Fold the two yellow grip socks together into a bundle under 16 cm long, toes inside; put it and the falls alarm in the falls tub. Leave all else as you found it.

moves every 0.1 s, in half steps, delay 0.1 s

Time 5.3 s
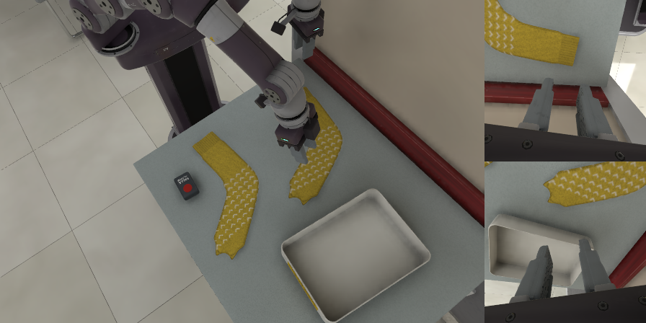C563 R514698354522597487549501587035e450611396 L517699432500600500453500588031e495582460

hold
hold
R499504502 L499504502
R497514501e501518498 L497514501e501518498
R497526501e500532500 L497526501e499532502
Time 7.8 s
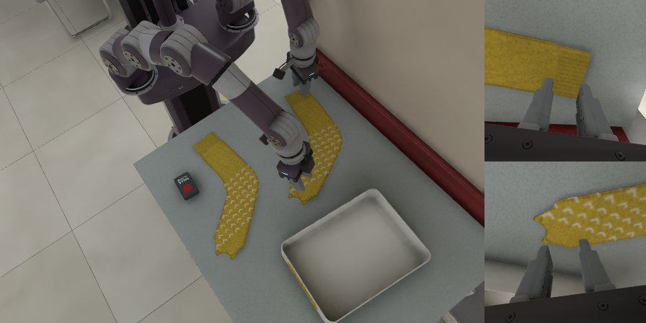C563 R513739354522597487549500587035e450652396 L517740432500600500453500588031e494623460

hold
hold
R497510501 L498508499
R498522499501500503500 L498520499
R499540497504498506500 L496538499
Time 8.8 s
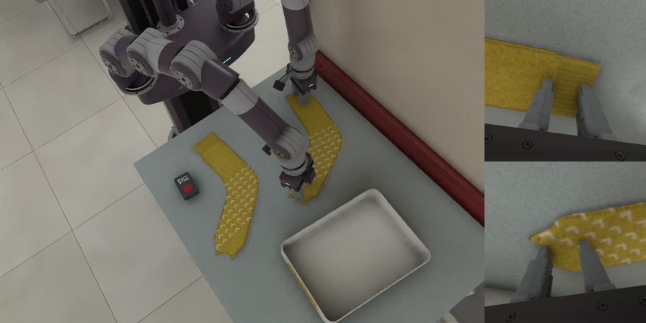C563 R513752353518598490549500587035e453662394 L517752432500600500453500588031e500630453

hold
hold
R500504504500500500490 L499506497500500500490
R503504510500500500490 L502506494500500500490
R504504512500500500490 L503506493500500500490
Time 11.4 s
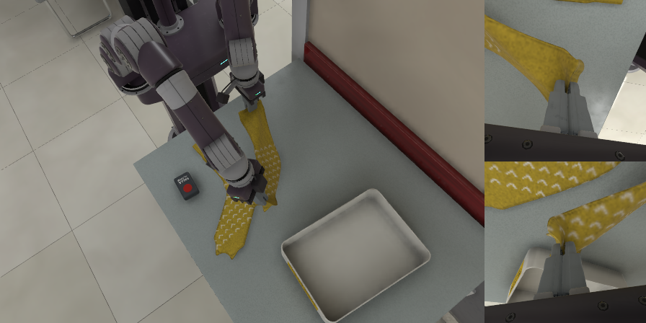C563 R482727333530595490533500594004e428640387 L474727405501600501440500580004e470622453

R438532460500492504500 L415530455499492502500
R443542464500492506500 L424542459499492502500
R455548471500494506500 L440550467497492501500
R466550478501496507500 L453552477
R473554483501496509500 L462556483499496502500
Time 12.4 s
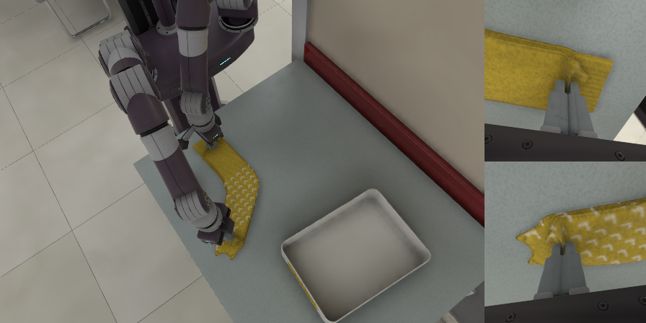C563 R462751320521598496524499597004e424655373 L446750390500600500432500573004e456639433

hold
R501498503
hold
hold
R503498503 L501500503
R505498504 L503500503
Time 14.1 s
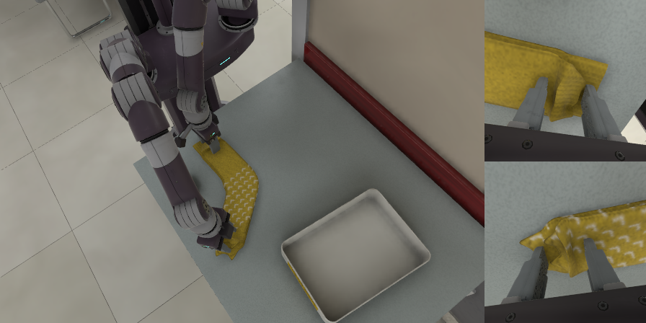C563 R462752318521598499524496597047e424659371 L445751392503600497432504573043e454639434

hold
L501510503500500500500
hold
hold
hold
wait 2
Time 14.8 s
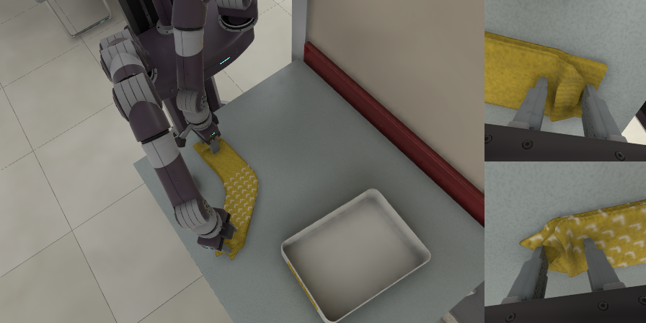C563 R462752318521598499524496597047e424659371 L445751392503600497432504573043e455639434

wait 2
R501508507500500500490 L504508500500500500490
R502508512500500500490 L508508497500500500490
R502508516503500499490 L509508495501500498490
R503508519 L509508495501500498490
R504508517 L511508494500500500490
R504508517 L511508494500500500490
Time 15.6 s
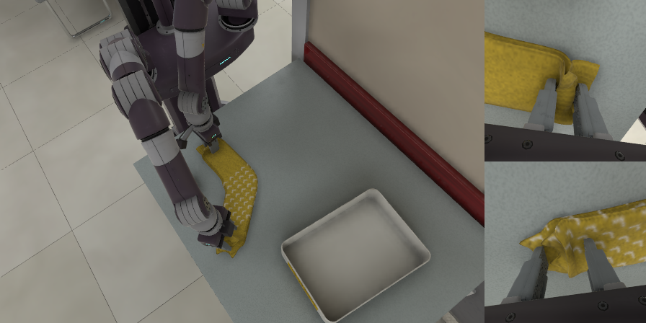C563 R462752320522598498525496597040e424657372 L446751390503600497432504574023e456640433

R504508517502500501490 L511508494500500500490
R504508517502500501490 L509508495500500500492
R502508512500500500490 L507508499500500500493
R500508506500500500490
R499508504500500500491
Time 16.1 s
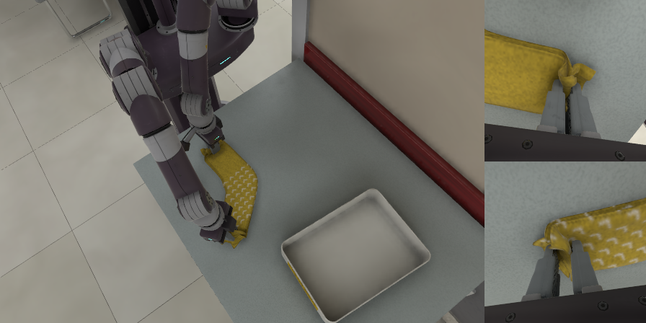C563 R463752323522598499525496597018e425656373 L448751389502600496432504574009e457640432

R499508502502500501491
R499508502502500501494
hold
hold
hold
R501494509 L502506501501498498500
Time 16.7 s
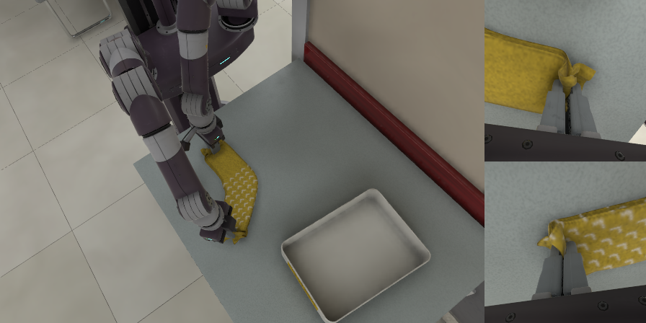C563 R463752323522598499525495597006e425656373 L448751389502600496432504574009e457640432

R500476515500498500490 L502502501499498497500
R502450527500496500500 L501498503495500496500
R501430539500496500500 L500492504494500493500
R501428556502492501500 L500488504494500493500
R502440570504486501500 L501488503494500493500
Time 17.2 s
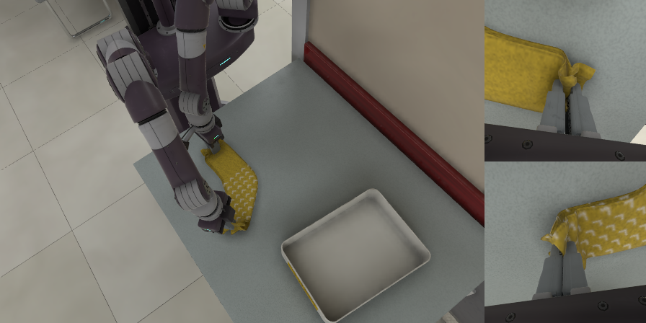C563 R463741329522598499522496597005e423644381 L448750388506600493432509573009e455638434

R505458579506480502500 L501490503493500495500
R504474586507474503500 L501492503
R503494583509468504500 L502494501498500499500
R504514577509466504500
R506532571510464502500
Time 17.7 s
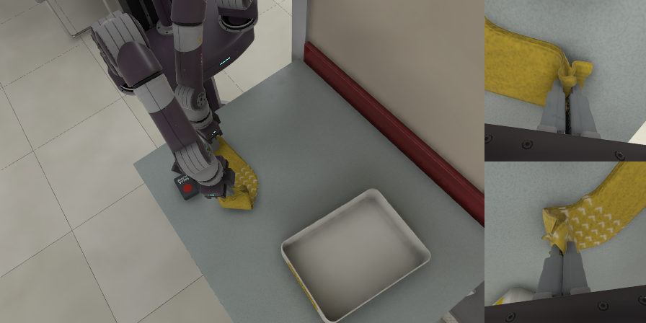C563 R464734351519598509500491600005e423635391 L448748389509599490433514573009e455637436

R504540566510464502500 L499500502
R502544555507470503500
R502544544506476502500
R501536529504484500500
R500526517503490499500
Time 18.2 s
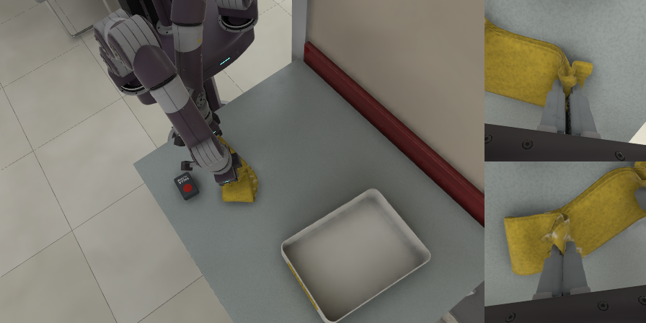C563 R465746365512597521473483595005e429640390 L448748389509599490433514573009e455637436

hold
R500502504
hold
hold
R499496502499500502523
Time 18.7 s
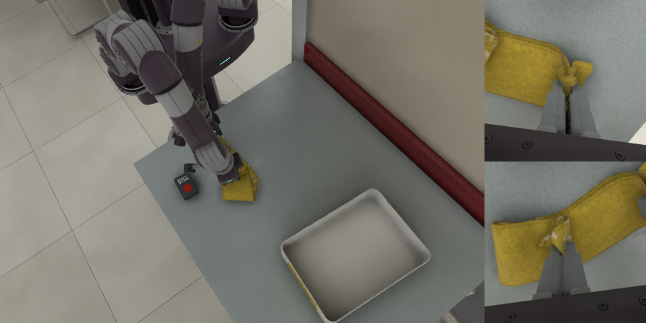C563 R465748366512597522470483594005e429641390 L448748389509599490433514573009e455637436

R499492502
hold
R500494500
R495482496
R488464491500500500505
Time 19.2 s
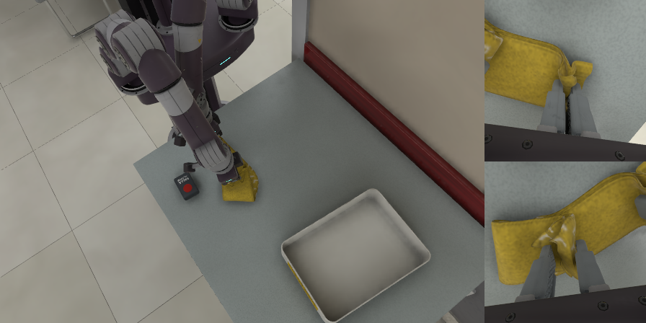C563 R464746366511597521470483594028e429639391 L448748388509599490433514573009e455637436

R475444477500506500500
R462434461497514501509 L501496503
R456446448497524503500 L503484497500506500500
R457470442494532504510 L510470491500512500500
R459484441493534506500 L520452482498520499500
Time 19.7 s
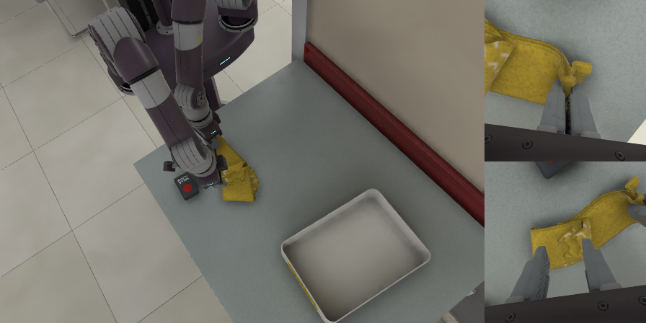C563 R455733354514598517486485598052e419633391 L449745387509599489436514575009e456636437

R459486441493536506509 L531438471497528501500
R460488443493536506500 L540442458499530502500
R459488441491536505510 L547452448499532502500
R460488443492534503500 L547468441497532501500
R458488442492534503509 L543486435497534501500
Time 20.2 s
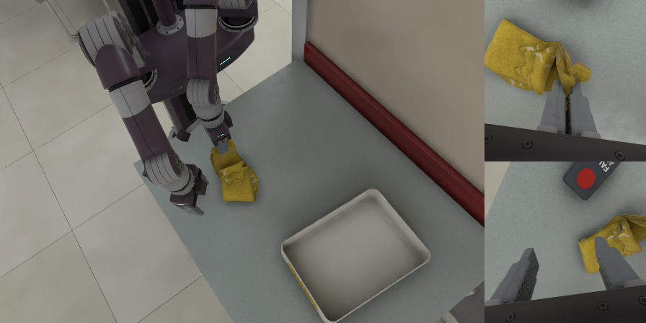C563 R443730338514599506520491597071e413634387 L460732375503599486460514590009e464633437

R458488442491534505500 L530512435497534501500
R458488442493536506510 L520536435497530501500
R458486442493536506500 L512548449498522499500
R461488448492532503504 L507548466498512499500
R469488460492524503500 L503540482
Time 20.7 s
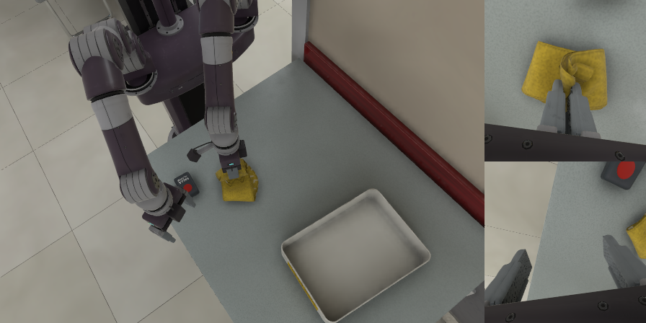C563 R432727321510599497551497586094e409636382 L465740359500599486482514597008e468646425

R480492475495516502500 L501528492497502501500
R490494487497508501500 L501512498
L500502500498500499500
R501498503
hold
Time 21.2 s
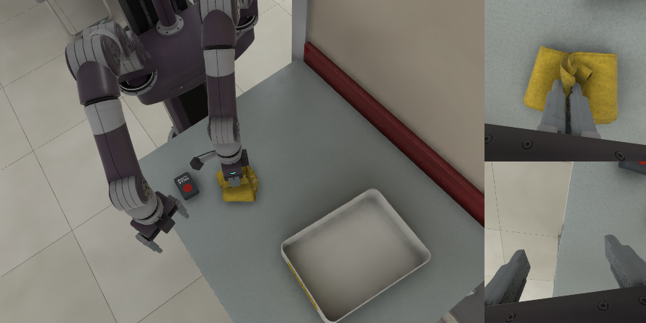C563 R429726317509599494557500582094e408637380 L465744357499599485483515597009e468649423

R500498504 L500498504500500500518
R493500512498506499500 L501496503
R484502524498512499500 L499494502
R472504543497518497500 L499494502
R462506558493524495500 L501492503
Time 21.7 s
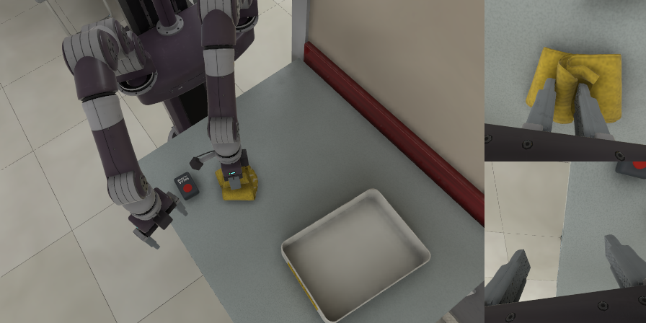C563 R426727322510599492564500577094e406633384 L465744357499599485483515597026e468648424

R454508566493530495500 L501480503498504499500
R452508567496530494500 L499464504499510497504
R452508565496530494500 L499458504498520495500
R456508562495528496500 L501460503499528493506
R468506548497520497500e486480525 L501470503499532491500e500494504
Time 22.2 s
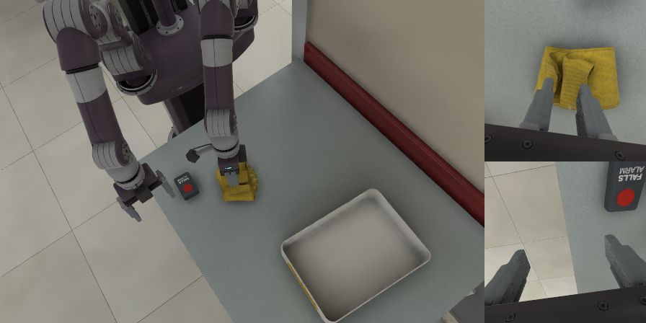C563 R413730339511598482583500556094e399624398 L465735357501599483497517599036e468644427

R481504531499512497500e494492504 L500484504499532491507e496488505
R490502513500506500500 L500492504497534492500e495490507
L500494504497534490506e497494507
R500498504 L501492507499534491500
L500490506499534491505
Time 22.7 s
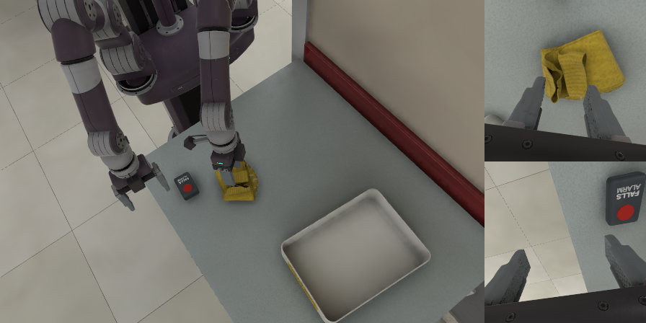C563 R410731343511597481586500551094e397623400 L465733358504598481531517594049e467641429

R501498503 L500494504497534490500
L500496504497534490506
L500496506499532493500
L500494504499534493506
L502496505499534491500
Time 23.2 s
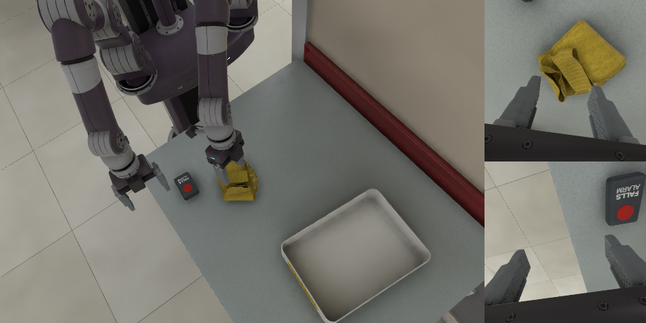C563 R410731343511598481586500551094e397623400 L465732359505597478560515578066e466639430

L500496506497534490506
L499496504497534490500
L500496504497534490506
L500496506499534491500
L500496506499534491507
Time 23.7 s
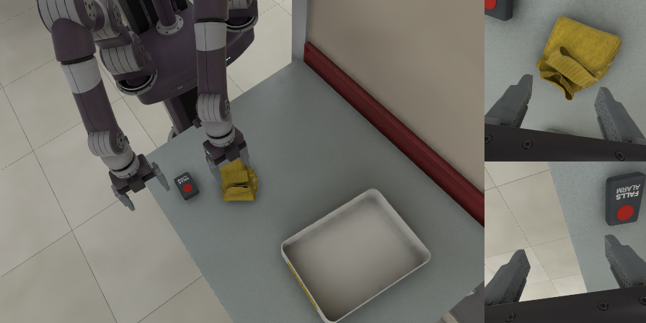C563 R410731343511598481586500551094e397623400 L465731360506596474584509554078e466638432

L500496504497534492500
L500498504497534492506
L498498506499532491500
L498496506499530491503
L500496504499524493500
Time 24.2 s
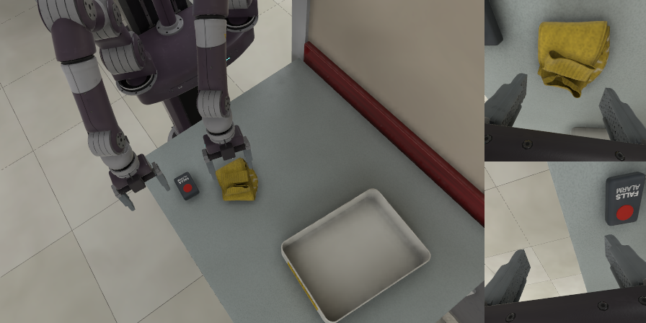C563 R410731343511598481586500551094e397623400 L465731360506595471597502525094e466636434

L501496503500516496500
L501498503498508499500
hold
L499498504500500500500
hold
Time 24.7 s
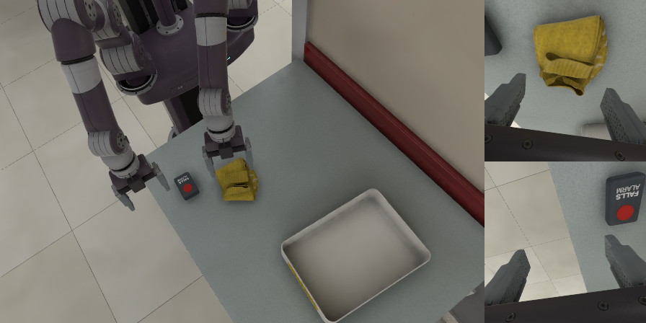C563 R410731343511598481586500551094e397623400 L465731360505595470599500517094e466636434

L501498503
L502500501
L503514497
L503530493
L504548491
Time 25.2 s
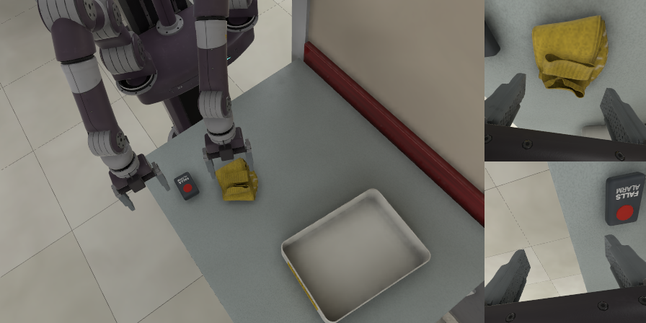C563 R410731343511598481586500551094e397623400 L465734359505595470599500517094e466638432

L503560493
L501560496
L502552501
L501538503
L501524503
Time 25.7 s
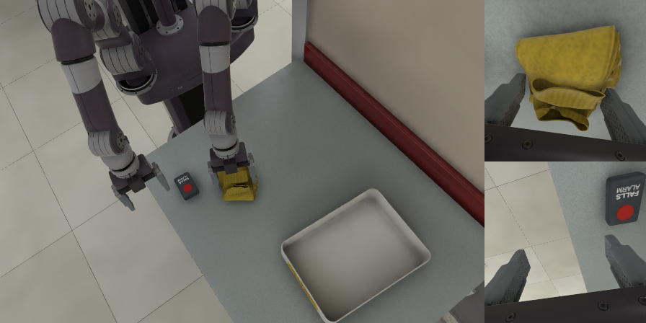C563 R410731343511598481586500551094e397623400 L465749358505595470599500517094e466647425

L501510503
hold
hold
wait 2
L500504506499500502460
L499504508499500502460
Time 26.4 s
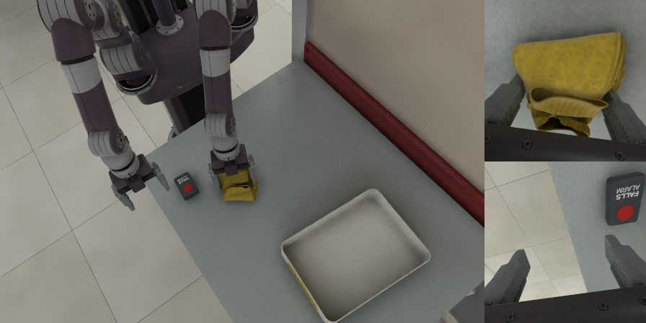C563 R410731343511598481586500551094e397623400 L465750358506595470599500517094e466648425

L499504508502500501490
L498504506502500501490
L499504504499500502490
L500502504499500502490
L500504504499500502490
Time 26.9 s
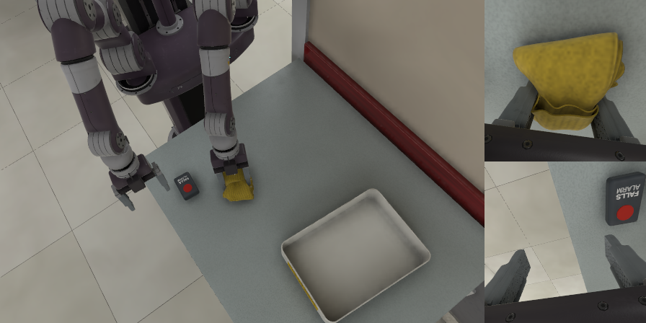C563 R410731343511598481586500551094e397623400 L465750358506595469599499517063e466647425

L500504504499500502490
L500504504502500501490
L501500503
L504484501499500502490
L509462499497498501490
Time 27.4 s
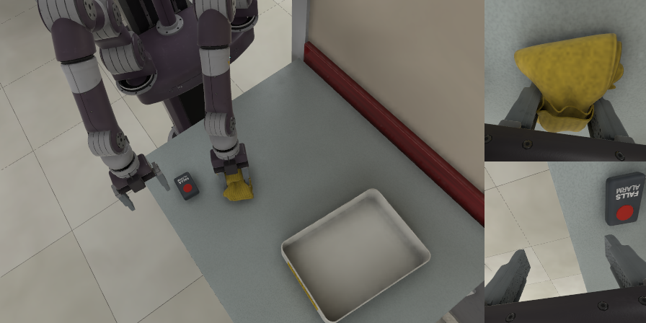C563 R410731343511598481586500551094e397623400 L466750358506595470599499517051e466647426

L519432495494496500490
L532412491493496497490
L552412484493494497490
L571424474491492496490
L586442468491492496490
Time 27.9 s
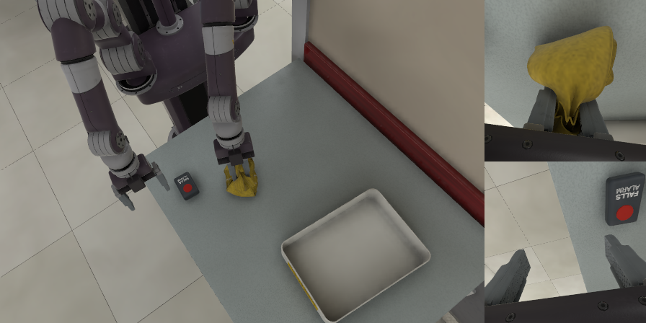C563 R410730343511598481586500551094e397623400 L475730355508593464598499521025e471637433

L596460465489492496490
L598470466487490495491
L600472465487490495491
L600478465487490495491
L603484464485490494491
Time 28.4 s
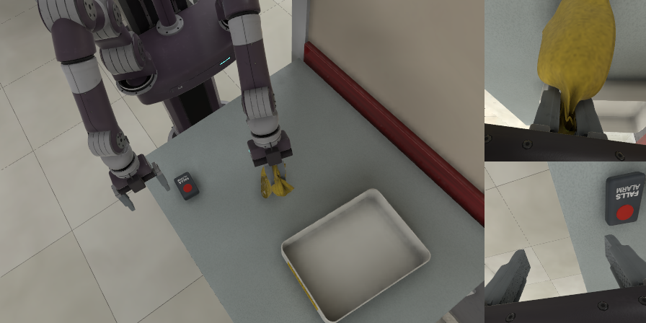C563 R410731343511598481586500551094e397623400 L501720344515588456596499529017e482640431

L605492463483488493492
L605498463483488493500
L603504464481488493500
L603510464481488493500
L603510464481488493500
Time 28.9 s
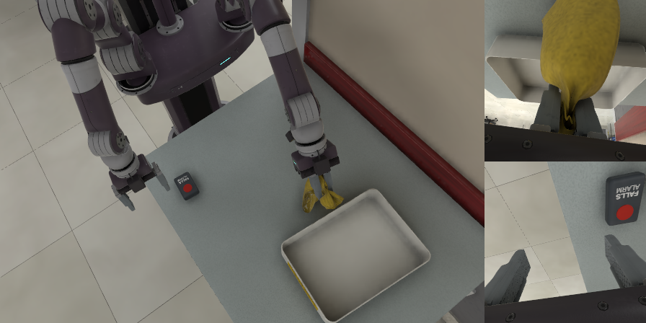C563 R410731343511598481586500551094e397623400 L530720333524580446592499539017e495652425

L598510466483488493500
L577508475485490494500
L552504484489492496500
L525500493
hold
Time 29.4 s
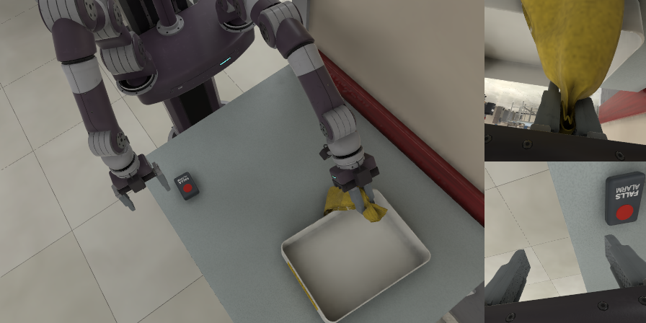C563 R410731343511598481586500551094e397623400 L550722326532573439588500547017e503666422

hold
hold
hold
L503490499496500499500
L507476494491500494500
L512460487486502492500
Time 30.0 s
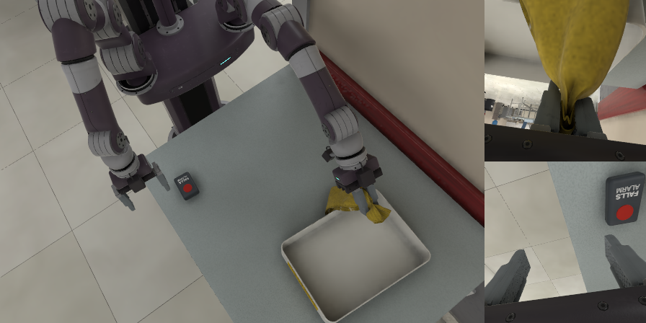C563 R410731343511598481586500551094e397623400 L551720324533570437588500547017e503665422

L517448479480504490500
L523450470475502488500
L526460463471502486500
L525474458469502486500
L525482460472500484500
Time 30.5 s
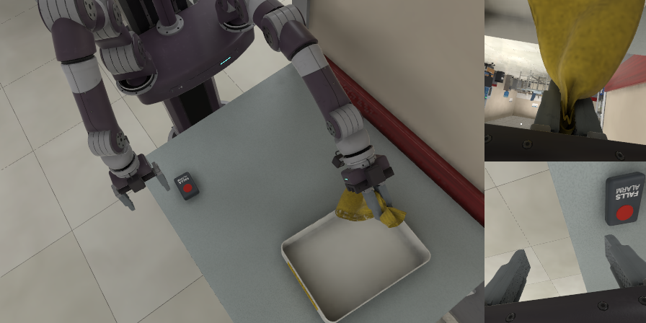C563 R410731343511598481586500551094e397623400 L557709315538550422590500544017e505669422

L520488471477498487500
L512492481484500491500
L505494493491500496500
hold
L499498504
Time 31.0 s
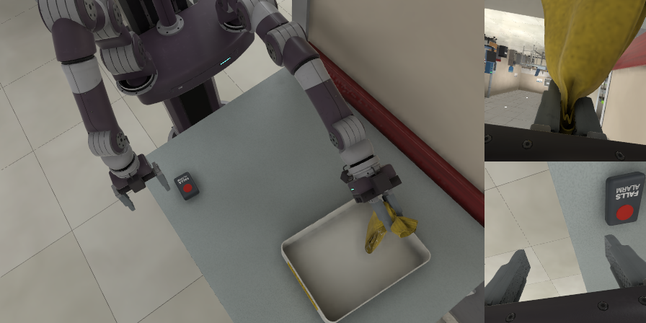C563 R410731343511598481586500551094e397623400 L560708310541537417590500545017e505677420

hold
hold
hold
hold
hold
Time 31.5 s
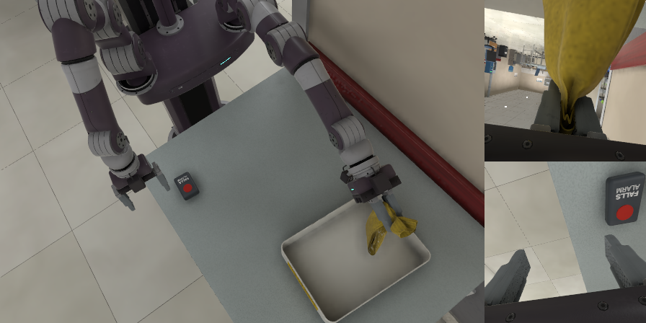C563 R410731343511598481586500551094e397623400 L560708310541537417590500545017e505677420

hold
hold
hold
hold
hold
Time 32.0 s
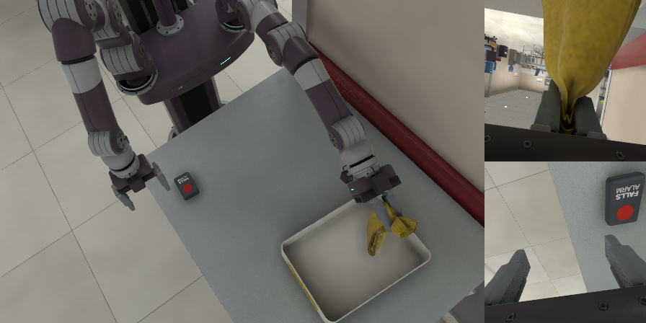C563 R410731343511598481586500551094e397623400 L560708310541537417590500545017e505677420

hold
hold
hold
hold
hold
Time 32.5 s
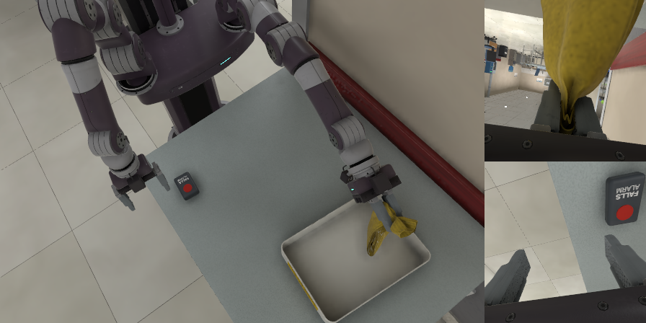C563 R410731343511598481586500551094e397623400 L560708310541537417590500545017e505677420

hold
hold
hold
hold
hold
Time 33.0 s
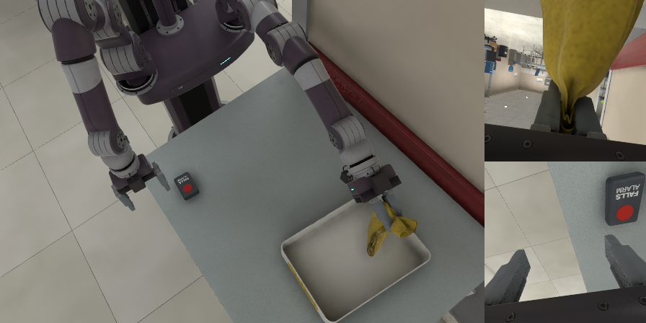C563 R410731343511598481586500551094e397623400 L560708310541537417590500545017e505677420

hold
hold
hold
hold
hold
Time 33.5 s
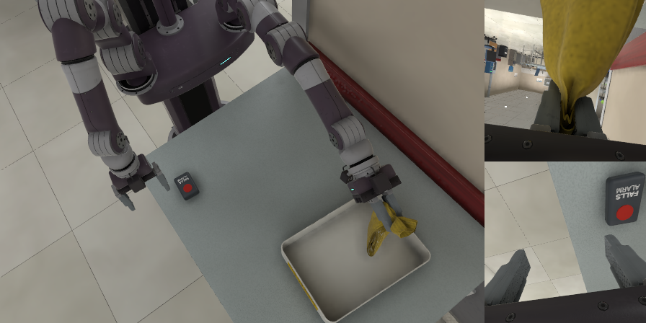C563 R410731343511598481586500551094e397623400 L560708310541537417590500545017e505677420

hold
hold
hold
hold
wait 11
R509500510495500496500 L498506506502500501500
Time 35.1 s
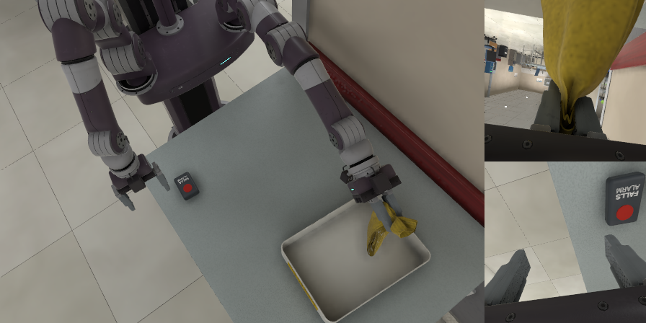C563 R410731343511598481586500551094e397623400 L560708310541537417590500545017e505677420

R519502518491500494500 L495516507504500501500
R525504525490500494500 L493520508503500503500
R528504526488500491500 L490520509503500503500
R528502526487500490500 L490520509504502501500
R526500526487500490500 L490522509506502502500
